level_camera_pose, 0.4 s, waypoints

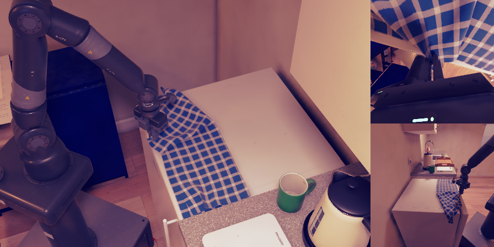R -165 1157 1007, -1 100 0, 79 0 -61, 7. Camera 2038, -3 74 68, 100 5 0
R459789502499600500579500439007

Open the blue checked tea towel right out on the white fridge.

R478761517499600499568500426004
